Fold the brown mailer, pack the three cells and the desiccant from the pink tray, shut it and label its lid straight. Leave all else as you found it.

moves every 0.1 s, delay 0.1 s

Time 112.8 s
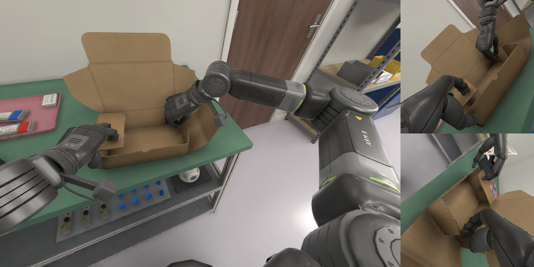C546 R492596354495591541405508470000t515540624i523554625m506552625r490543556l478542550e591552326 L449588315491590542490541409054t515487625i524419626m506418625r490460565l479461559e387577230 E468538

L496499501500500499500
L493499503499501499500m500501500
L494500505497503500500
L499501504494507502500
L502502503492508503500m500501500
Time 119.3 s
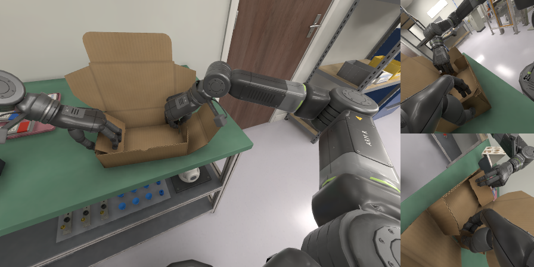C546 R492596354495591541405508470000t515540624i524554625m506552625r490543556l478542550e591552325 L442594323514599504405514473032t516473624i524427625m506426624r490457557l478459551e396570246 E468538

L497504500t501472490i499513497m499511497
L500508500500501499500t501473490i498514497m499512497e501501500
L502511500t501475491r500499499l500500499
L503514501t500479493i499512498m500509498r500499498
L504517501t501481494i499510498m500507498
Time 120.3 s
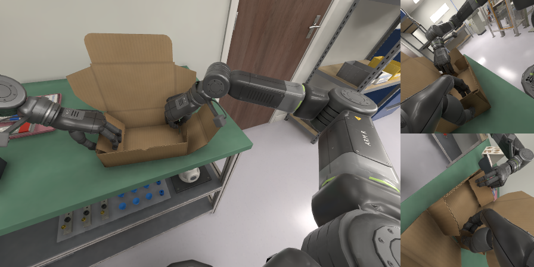C546 R492597355495591541405508470000t515540624i524554625m506552625r490543556l478542550e591553326 L442596325518598505405519475029t516472624i524429624m506428624r490457556l478459551e396571247 E468538

Lt502474491i499512498m500509498
L503517500
L504518500t502475492
L505518500i498511498m499508498
Rt501517493m500497499 Lt502476492
L504515500t502477493i499510498m500507499
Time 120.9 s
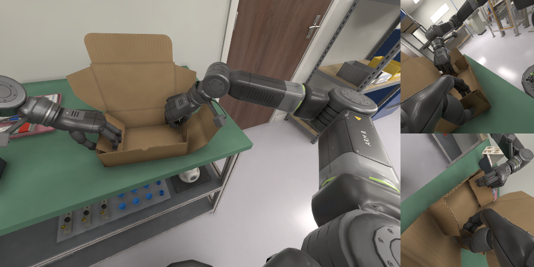C546 R492597355495591541405509470000t515540624i524554625m506552625r490543556l478542550e591553326 L442596325518598505405519475028t516472624i524429625m506428624r490457556l478459551e396571246 E468538

L502510500t502476492
L501506500498500505500t503467488i498515497m500512497
L499502499497500511500t503466486i498516496
L499503499496500514500m499513496
L498505499496500513500
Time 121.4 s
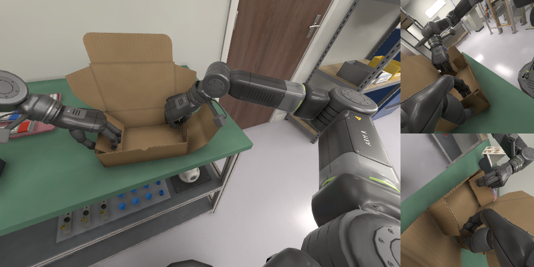C546 R492596355495591541405508470000t516540624i524554625m506552625r490543556l478542550e591553326 L442595324513599504404513474027t516471624i524430625m507428624r490457556l478459551e396569247 E468538

L497506498497500509500
hold
L496507498499500504500
hold
hold
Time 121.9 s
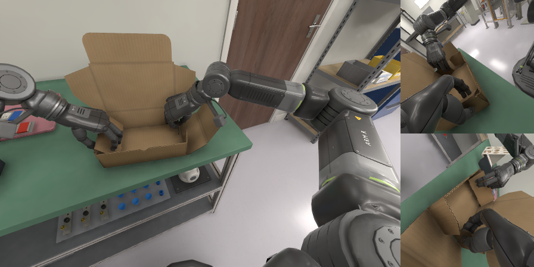C546 R491596355495591541405508470000t516540624i524554625m506552625r490543556l478542550e590553326 L441595324503600501403503474027t516471624i524430624m506428624r490457556l478459551e397566249 E468538

hold
L498502500500500497500t502478492i499510498m500509498
L500498501502500492500t500495499i500502500m500502500
L500496499503494491500t500501500i500499500m500499500
L501496496503487494500t500499500
L501497493502483496500t500499500
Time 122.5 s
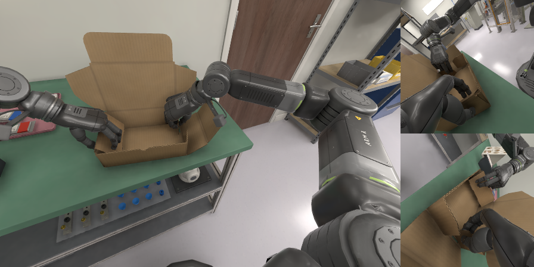C546 R492596354495591541405508470000t516540624i524555625m506552625r490543556l478542550e591553325 L442595324510599502404510474029t515472624i524429625m506428624r490457556l478459551e396568247 E468538

L500497492502482496500i499500500m500499500e485505477
L500498492502481496500t501503499i500495500m500495500r500500501e485503476
L500500491501481497500t501505499r500501502l500501502
L501501490501482498500t501513499i500491500m500490500
L501501491501482498500t500516500i500487501m500485501r500503504l500502505
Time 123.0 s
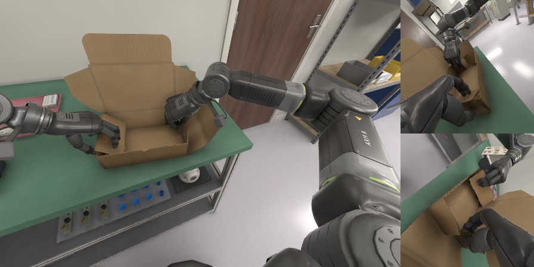C546 R492597354495591541405508470000t516540624i524555625m506552625r490543556l478542550e591553325 L442594321516598510418519446039t515477624i524424625m506421624r490457557l478459552e389571236 E468538

L503500492502483498500t500516500i500485501m500479500r500502507l500501503
L504500493502484498500t500503500i500497500m500491500
L505499494501485499500t500503500i500497499m499492499r500499503l501500502
L505500494500484499500t500502500i500498499m500502500r500500502
L507500496500483500500i500497500m500505501
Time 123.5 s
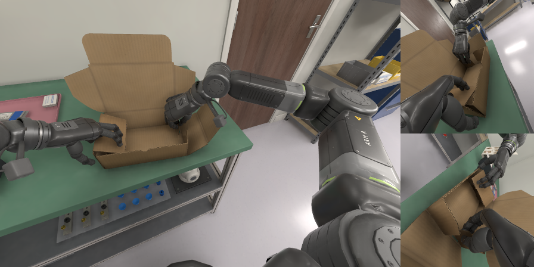C546 R492597354495591541405508470000t516540624i524555625m506552625r490543556l478542550e591553326 L444594318514598517437522426070t515492624i524411625m506402625r490460564l478461556e385572228 E468538

L509500498500482500500t500498500i500502500m500502501l500500503
L508499501500485500500t500492500i500506501m500504501l500500502
L506500503500491500500t500490500i500507500m500503500r500499498l500500499
Rt501516494i497490496m499496498 L503500503500496500500m500503500
Lt500492500i500504500m500504500r500500497
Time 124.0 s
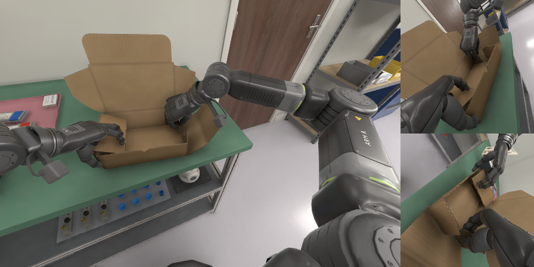C546 R492597355495591541405508470000t516540624i524555625m506552625r490543556l478542550e591553326 L447594319510597520457522412066t515490624i524414625m507404625r490460565l479461559e385572228 E468538

Lt500492499i500504500m500505500r500500497l500499498
Lt500491499i500505500m500506500
Lt500490499i500505500m500507500r500499498l500499498
L499501498t500490499i500506500m500508500r500499498l500499498
L498505497500499500500t500493500r500500497l501499498
